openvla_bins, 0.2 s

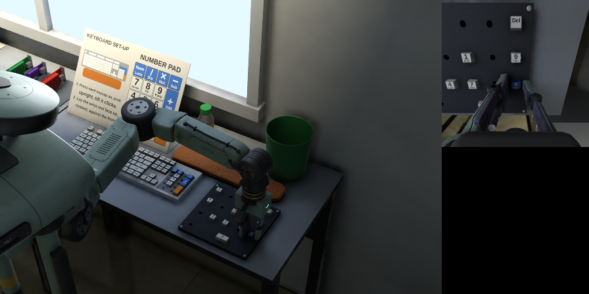R 84 233 1781, -1 76 65, 86 34 -39, 28. Base. Camera 2169, 1 -76 -65

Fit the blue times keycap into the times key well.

128 128 128 128 128 128 26 128 128 128
